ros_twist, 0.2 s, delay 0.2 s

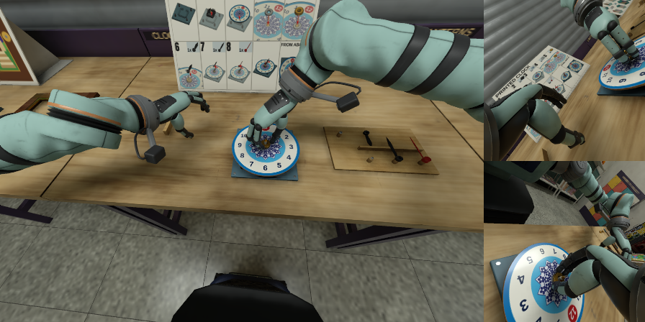R 510 -12 44, 0 -1 -100, -40 92 -1, 16, tips 12 24 104, 20 52 105, 5 54 105. L 549 154 62, 36 -19 -91, -82 41 -41, 60, tips 13 -3 104, 18 -75 105, 4 -75 105. Base. Camera 270 10 331, 54 8 -84, 10 -99 -4

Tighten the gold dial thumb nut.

right_twist: {linear: {x: 0.001, y: 0.001, z: 0.002}, angular: {x: -0.02, y: -0.04, z: -1.59}}
right_gripper: {position: 0.001}
right_thumb: {thumb_x: 0.000, thumb_y: 0.000, thumb_z: 0.000}
right_index: {index_x: 0.000, index_y: 0.000, index_z: 0.000}
right_middle: {middle_x: 0.000, middle_y: 0.000, middle_z: 0.000}
left_twist: {linear: {x: 0.000, y: 0.000, z: 0.000}, angular: {x: 0.00, y: 0.00, z: 0.00}}
left_gripper: {position: 0.060}
left_thumb: {thumb_x: 0.000, thumb_y: 0.000, thumb_z: 0.000}
left_index: {index_x: 0.000, index_y: 0.000, index_z: 0.000}
left_middle: {middle_x: 0.000, middle_y: 0.000, middle_z: 0.000}
cmd_vel: {linear: {x: 0.000, y: 0.000}, angular: {z: 0.00}}
